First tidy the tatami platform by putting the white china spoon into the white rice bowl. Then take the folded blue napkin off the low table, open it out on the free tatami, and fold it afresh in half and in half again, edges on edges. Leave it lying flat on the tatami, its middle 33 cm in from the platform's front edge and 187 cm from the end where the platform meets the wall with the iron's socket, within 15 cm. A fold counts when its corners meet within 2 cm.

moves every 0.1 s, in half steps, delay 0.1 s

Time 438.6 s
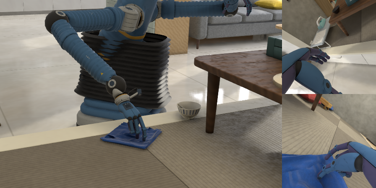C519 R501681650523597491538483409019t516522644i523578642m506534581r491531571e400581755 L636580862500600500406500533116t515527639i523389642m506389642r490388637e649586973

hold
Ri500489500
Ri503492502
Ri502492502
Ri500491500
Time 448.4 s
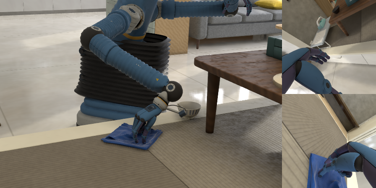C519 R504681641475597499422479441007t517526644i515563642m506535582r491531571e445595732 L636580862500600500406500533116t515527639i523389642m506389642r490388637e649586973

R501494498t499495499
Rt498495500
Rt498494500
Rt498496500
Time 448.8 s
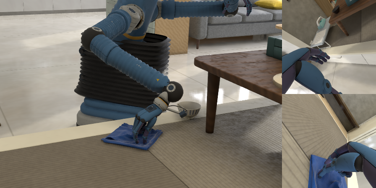C519 R505681640475597499422479441010t516523644i515562642m506535581r491531571e446595732 L636580862500600500406500533116t515527639i523389642m506389642r490388637e649586973

Rt498497500
R500496500
R501494498t498498500
R501492496
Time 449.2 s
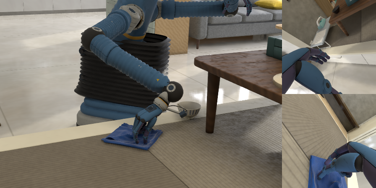C519 R505681639475597499422479441013t515520645i515562642m506534581r491531571e446595732 L636580862500600500406500533116t515527639i523389642m506389642r490388637e649586973

R501492496m501500499
R501492496t499500500
R501492496
R501492496t499501500
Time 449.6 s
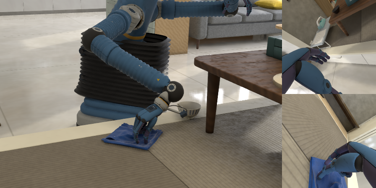C519 R505680638475597499422479442012t516520645i515562642m506534581r491531571e447596732 L636580862500600500406500533116t515527639i523389642m506389642r490388637e649586973

R501492498
hold
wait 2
R500496500
R501494496
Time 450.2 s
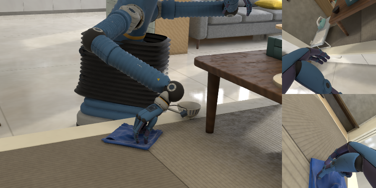C519 R505679638475597499422479441011t516522645i515562642m506534581r491531571e447596732 L636580862500600500406500533116t515527639i523389642m506389642r490388637e649586973

R502490492
R503486490
R499478498
R495470509
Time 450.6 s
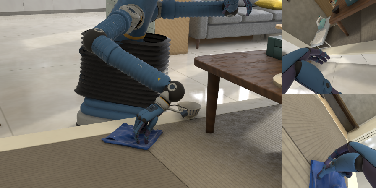C519 R506679636475597499422479441011t516522645i515562642m506534581r491531571e448597732 L636580862500600500406500533116t515527639i523389642m506389642r490388637e649586973

R489472524
R486482533
R487490528
R492492519
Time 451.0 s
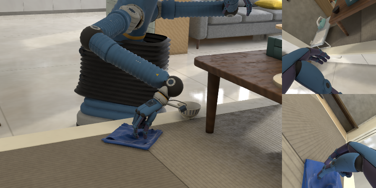C519 R504674640475597498422479441011t516522645i515562642m506534581r491531571e444593733 L636580862500600500406500533116t515527639i523389642m506389642r490388637e649586973

hold
R497494503t499499499m500501500
hold
hold
hold
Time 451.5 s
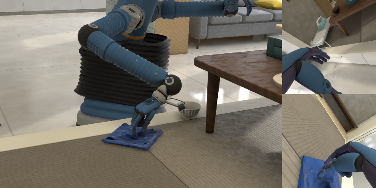C519 R503674642475597499422479441010t517523644i515562642m506534581r491531571e442592733 L636580862500600500406500533116t515527639i523389642m506389642r490388637e649586972

R500498500
R502504499
R503516497
R504522495
R505520491
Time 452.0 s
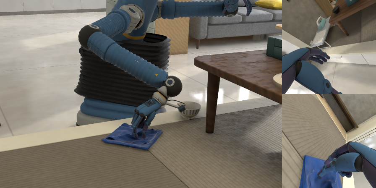C519 R504676642475597499422479441010t517523644i515562642m506534581r491531571e443593733 L636580862500600500406500533116t515527639i523389642m506389642r490388637e649586973

R507512490m500500501
R506504487
R504498487t499497498
R503496490t499497499
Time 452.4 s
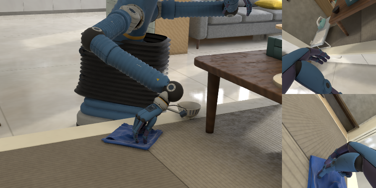C519 R505680639475597499422479441010t517523644i515562642m506534582r491531571e446596732 L636580862500600500406500533116t515527639i523389642m506389642r490388637e649586973

R502494494m500500499
hold
hold
R499496502t498497500
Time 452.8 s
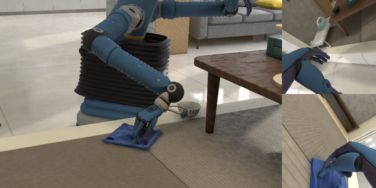C519 R505680637475597499422479441010t517524644i515562642m506534581r491531571e448596732 L636580862500600500406500533116t515527639i523389642m506389642r490388637e649586973

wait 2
R502496501
R504496499
R507498498
R507498498
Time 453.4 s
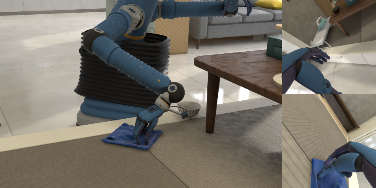C519 R506680637475597499422479441011t516522644i515562642m506534581r491531571e448597732 L636580862500600500406500533116t515527639i523389642m506389642r490388637e649586973

R505498497
R501498498
hold
R499498502
hold
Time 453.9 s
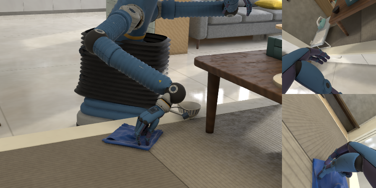C519 R507681636475597499422479441011t515522644i515562642m506534581r491531571e450598731 L636580862500600500406500533116t515527639i523389642m506389642r490388637e649586972

Rt499498500
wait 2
R499494502
R499488502t499498500
R499476502t498498500
R499466504504500501500
R498470506516500503500t499500500
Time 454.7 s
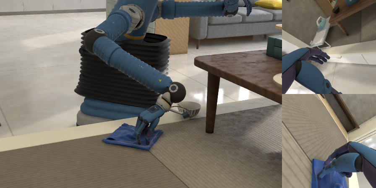C519 R507679636475597499422479441012t515521645i515562642m506534581r491531571e449597731 L636580862500600500406500533116t515527639i523389642m506389642r490388637e649586972

R500482508526502504500e536512492
R502492509532502505500e546516493
R502494509534502506500
R499498510534502506500
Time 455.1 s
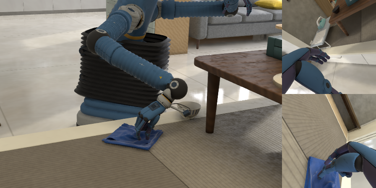C519 R507676638473595515422487439012t515521645i515562642m506534581r491531571e453598731 L636580862500600500406500533116t515527639i523389642m506389642r490388637e649586973

R501498511534502506500
R501498511534502506500
R501498511532502505500t500499499
R500498508524502503500
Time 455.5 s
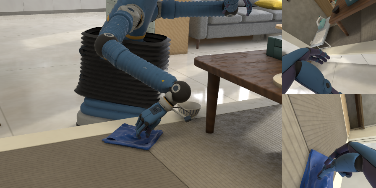C519 R507676642469587538421499439012t515521645i515562642m506534581r491531571e463602729 L636580862500600500406500533116t515527639i523389642m506389642r490388637e649586973

R498496506514502502500
R499496504506500502500
hold
R499496502500500500500
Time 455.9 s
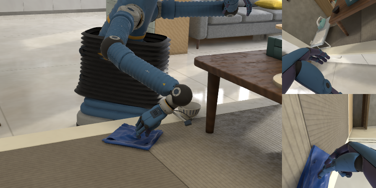C519 R507676643468581549420505440010t516523644i515562642m506534581r491531571e468604729 L636580862500600500406500533116t515527639i523389642m506389642r490388637e649586973

hold
Rm500500501
R498496501498500501500
R498498499493500502500
R497500497485500502500
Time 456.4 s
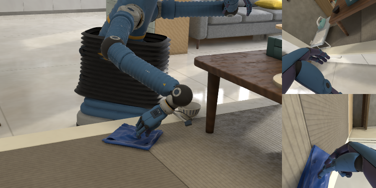C519 R507676643468581549420505440010t516523644i515562642m506534582r491531571e469604729 L636580862500600500406500533116t515527639i523389642m506389642r490388637e649586973

R495504494476498503500
R492508493469498505500
R494512492467498507500
R495508490472500504500
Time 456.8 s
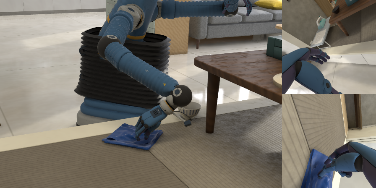C519 R506678641465587536421493439010t516523644i515562642m506534582r491531571e464603729 L636580862500600500406500533116t515527639i523389642m506389642r490388637e649586973

R500502487482500503500t499497498
R502498486
R504498487
R503496489t499495499
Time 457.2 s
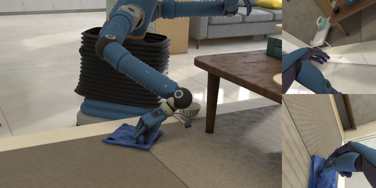C519 R505680637463590523421483441008t517525644i515562642m506534582r491531571e463604729 L636580862500600500406500533116t515527639i523389642m506389642r490388637e649586973

R502494492498500499500
Rm500500499
hold
R499496502
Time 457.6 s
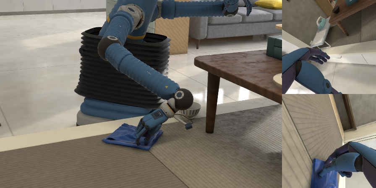C519 R506681635463590523421482441009t517524644i515562642m506534581r491531571e465605729 L636580862500600500406500533116t515527639i523389642m506389642r490388637e649586973

Rt498497500
hold
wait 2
R501494502t499499500
R505494504
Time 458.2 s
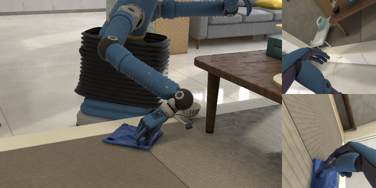C519 R506681635463590523421482441011t516522644i515562642m506534581r491531571e465605729 L636580862500600500406500533116t515527639i523389642m506389642r490388637e649586973

R507494504
R507494504
R506496502
R502500501
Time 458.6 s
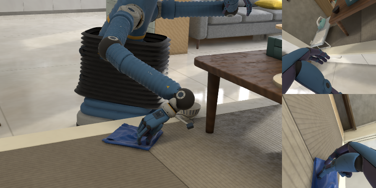C519 R508681636463590523421482441011t516522644i515562642m506534581r491531571e466605729 L636580862500600500406500533116t515527639i523389642m506389642r490388637e649586973

R499500502
Rt499499500
R499498502
hold
Rt499498500
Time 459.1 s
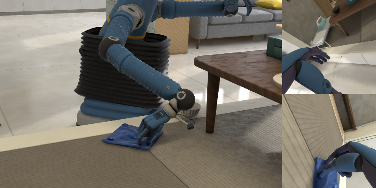C519 R508681636463590523421482441011t515522644i515562642m506534581r491531571e467605729 L636580862500600500406500533116t515527639i523389642m506389642r490388637e649586973

hold
hold
hold
Rt499497500
hold
hold
hold
Rt499497500
hold
hold
hold
Rt499496499
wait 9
Rt500496500
hold
hold
R498494501
R497488503
R499476504502500501500
R501466504504500499500
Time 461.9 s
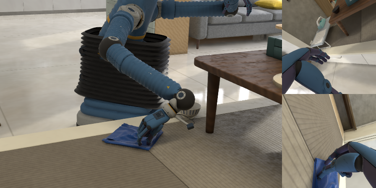C519 R508681636463590523421482441014t516519645i515562642m506534581r491531571e466605729 L636580862500600500406500533116t515527639i523389642m506389642r490388637e649586973

R501472511516500496500t499501500e517496499
R499486518526502495500t499502500
R497494522533502493500
R499498523533502493500
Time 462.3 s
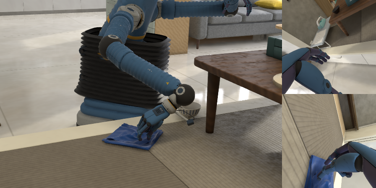C519 R508676638464588533421490440013t516520645i515562642m506534581r491531571e467604729 L636580862500600500406500533116t515527639i523389642m506389642r490388637e649586973

R497498518525500495500
R498498512516500496500
hold
hold
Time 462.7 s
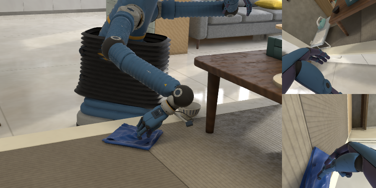C519 R508677642468581549420505440012t516521645i515562642m506534581r491531571e470605729 L636580862500600500406500533116t515527639i523389642m506389642r490388637e649586972

hold
R499498502
R499502504499496502500
R500508506499494502500
R500510506498490501500t500500499
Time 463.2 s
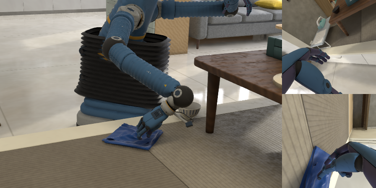C519 R508677643467581549421505439012t516521645i515562642m506534581r491531571e470605729 L636580862500600500406500533116t515527639i523389642m506389642r490388637e649586973

R500512506498490501500
R500514508498490501500
R498510506498492501500
R497504503t499497499
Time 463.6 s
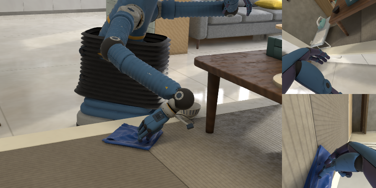C519 R508681644463581545425503434010t517524644i515562642m506534581r491531571e468605729 L636580862500600500406500533116t515527639i523389642m506389642r490388637e649586973

R499498502500498500500
Rt498497500
Rt498496500
Rt498496500
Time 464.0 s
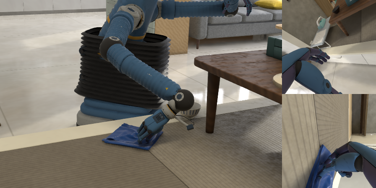C519 R508682644461581544427503432010t516524644i515562642m506534581r491531571e467605729 L636580862500600500406500533116t515527639i523389642m506389642r490388637e649586973

hold
Rt499501500i500499500
Rt499505500i499496500
Ri500496500
Rt500505500i500495500
Rt499504500i500495500
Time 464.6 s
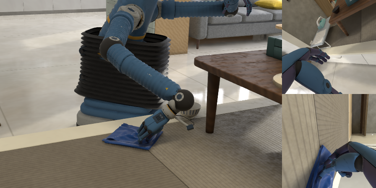C519 R508682644461581544427503432008t515524645i515560642m506534581r491531571e467605729 L636580862500600500406500533116t515527639i523389642m506389642r490388637e649586973

Rt500504500i500495500
Rt500504500i500495500
Ri500495500
Rt499504500i499495500
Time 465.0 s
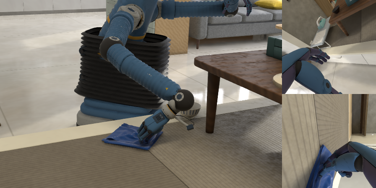C519 R508682644461581544427503432002t516527645i515554642m506535581r491531571e467605729 L636580862500600500406500533116t515527639i523389642m506389642r490388637e649586973

Ri500495500
Rt499503499i500494499
Rt499503499i500494499
Rt499504499i500495500
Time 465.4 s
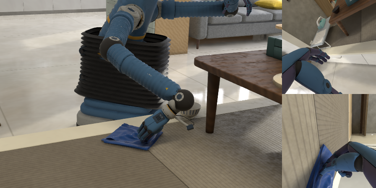C519 R508682644462581544427503432000t515529644i515548642m506535581r491531571e467605729 L636580862500600500406500533116t515527639i523389642m506389642r490388637e649586973

Rt499505499i500496500
Ri500496500
Rt499505499
Rt499505499
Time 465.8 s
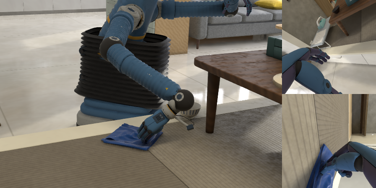C519 R508682644461581544427503432000t516532644i515544644m506535581r491531571e467605729 L636580862500600500406500533116t515527639i523389642m506389642r490388637e649586973

hold
Rt499505499
hold
R497494503498500499500
R497490503497500497500t499505499
R496484505495502494500
R495478509492502491500
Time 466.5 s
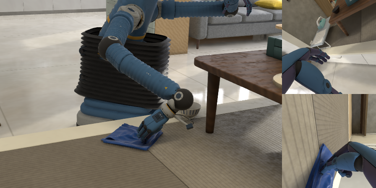C519 R507681644463582543427502432000t516533644i515545644m506535581r491531571e466605729 L636580862500600500406500533116t515527639i523389642m506389642r490388637e649586972

R493474510491502487500t499501500i501495498
R492470512489502486500t500506500i502491496m501499498r500500498
R495474511491502489500t500510500i502488495m501500496r500500496
R496482507494502492500t500511499i502493495
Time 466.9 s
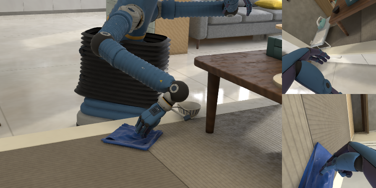C519 R507677646470588538426504433000t516532644i515543643m506535580r491531569e457600730 L636580862500600500406500533116t515527639i523389642m506389642r490388637e649586973

R497488503i501493495m500500496r500501496
Rt499505499i500497497m500500496r500501496
R499494502i500497498
Rt499503500r500501498
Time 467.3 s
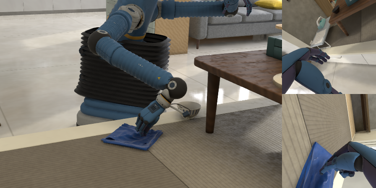C519 R507676646472589537426505433000t516533644i515545642m507536578r491532564e454598731 L636580862500600500406500533116t515527639i523389642m506389642r490388637e649586973

Rm500500497
Rt499503499i500497498m500500498
R500496500502500501500t499499500i500502500m500500499r500499502
R502500499505500504500t499491500i500512501m500499501r500499505
R506506493508498507500t499486500i499517500m500499502r500499507
R507508492512496510500t499487499i500516500m499499502
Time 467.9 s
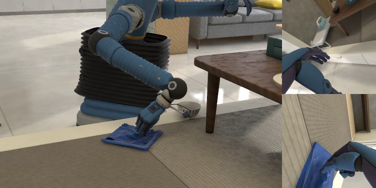C519 R507676646472588538426505433000t516532644i515549642m506536579r491532565e455599730 L636580862500600500406500533116t515527639i523389642m506389642r490388637e649586973

R504506493510496509500m499499502r500499503
R503502497506498508500
hold
hold
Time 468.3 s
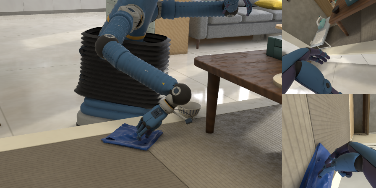C519 R507678644466583544427505432010t516524644i515565642m505534582r491531571e463603729 L636580862500600500406500533116t515527639i523389642m506389642r490388637e649586972

hold
R499496502
Rt499494499
hold
Rt499495499
Rm500500499
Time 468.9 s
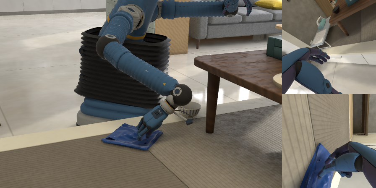C519 R508678644465583544427505432012t516523644i515565642m505534582r491531571e463603729 L636580862500600500406500533116t515527639i523389642m506389642r490388637e649586973

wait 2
R496498499
R492502498
R492510500
R494516500
R498512501
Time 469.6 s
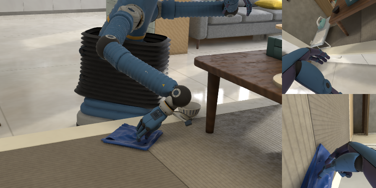C519 R506680644465583544427505432012t516523644i515565642m505534582r491531571e463604729 L636580862500600500406500533116t515527639i523389642m506389642r490388637e649586972

R499504502
R499498502t499496500i500499500
hold
Rt499496500i500498500
R499498502i500498500m501501499
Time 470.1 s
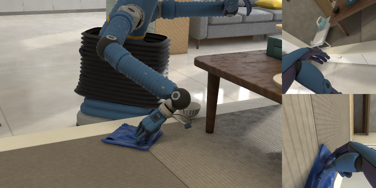C519 R506682644465583544427505432014t515520644i515564642m505534581r491531571e464604729 L636580862500600500406500533116t515527639i523389642m506389642r490388637e649586973

Ri500498500
Rt500501500i500497500
Rt500505500i500495500
Ri500495500
Rt499505500i500494500
Rt499505500i500494500
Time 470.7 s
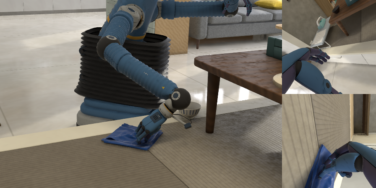C519 R506682644465583544427505432009t515523644i515560642m506534581r491531571e464604729 L636580862500600500406500533116t515527639i523389642m506389642r490388637e649586972

Rt500505500i500494500
Rt500505500i500494500
Rt500505500i500493500
Ri500493499
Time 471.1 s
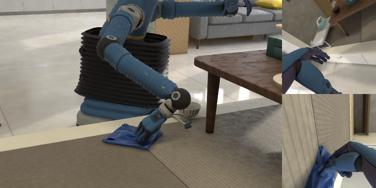C519 R506682644465583544427505432003t515526644i515554643m506535581r491531571e464604729 L636580862500600500406500533116t515527639i523389642m506389642r490388637e649586972

Rt500505499i500493499
Ri501493499
Rt500505500i501494500
Rt500501500
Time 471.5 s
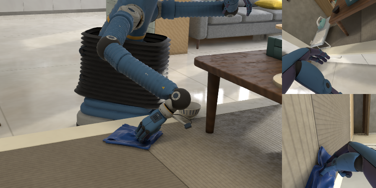C519 R506682644465583544427505432000t515529644i515547643m506535581r491531571e464604729 L636580862500600500406500533116t515527639i523389642m506389642r490388637e649586972

Rt500506500i501494497m500499498r500500499
Rt500510500i501492496m500500496r500500496
Ri501492496
Rm500500496r500500496
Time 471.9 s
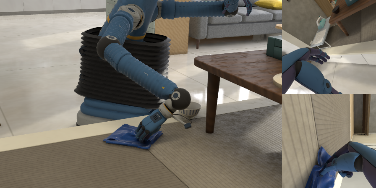C519 R506682644465583544427505432000t515529644i515545643m506536580r491531568e464604729 L636580862500600500406500533116t515527639i523389642m506389642r490388637e649586972

Rr500501496
Rm501500496
Rr500501497
R498496501498500499500r500501497
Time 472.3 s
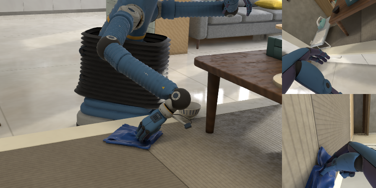C519 R506682644465583544427505432000t515529644i515545643m506536579r491532563e464604729 L636580862500600500406500533116t515527639i523389642m506389642r490388637e649586972

R497492503497500497500
R494486505495502494500r500502498
R493476508492502493500
R493470510490502491500
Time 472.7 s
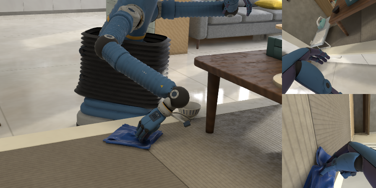C519 R506681644467585542426505432000t515529644i515545643m506536579r491534560e462603730 L636580862500600500406500533116t515527639i523389642m506389642r490388637e649586972

R493470510490502491500
R493476508492502491500
R496482507493502494500
hold
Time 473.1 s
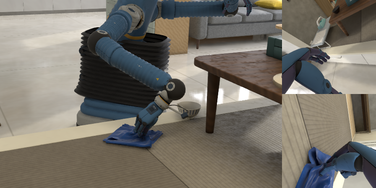C519 R505677645473589536426505433000t515529644i515545643m506536579r491535560e453599731 L636580862500600500406500533116t515527639i523389642m506389642r490388637e649586973

R499492502
hold
hold
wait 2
R500498500
